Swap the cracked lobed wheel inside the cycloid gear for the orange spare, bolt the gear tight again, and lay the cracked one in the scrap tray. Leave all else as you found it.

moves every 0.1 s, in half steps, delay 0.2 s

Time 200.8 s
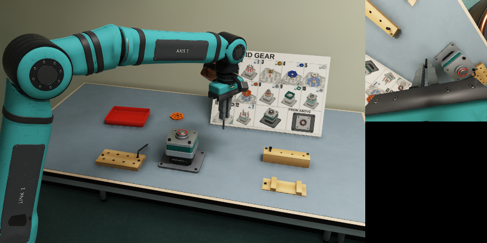C530 R534649520499600500423499436009

R581510487499548497500
R578510488500548500500
R578508488500548500500
R578508490500548500500
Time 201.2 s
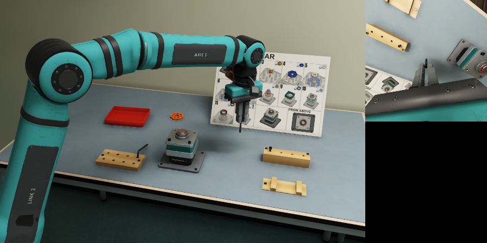C530 R548651518500600500408500460009

R578506490499548497500
R578508488501548498500
R576516489501546498500
R572528487500542500500
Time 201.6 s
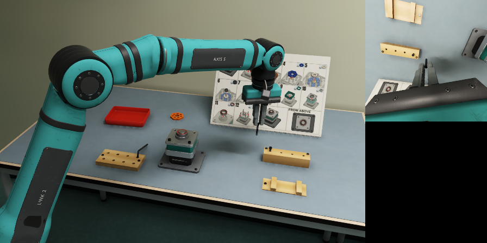C530 R561653517500600500401500488009

R569542488500538500500
R567548489498534499500
R554546492499528497500
R543540493501520498500
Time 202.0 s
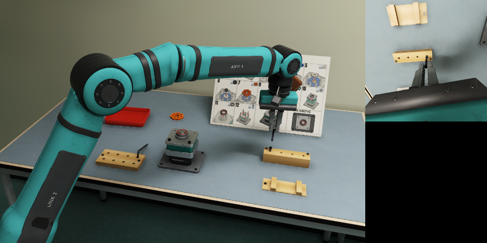C530 R574658515499600500401499513009

R524530496501512498500
R512522499
R502516501
R498508499
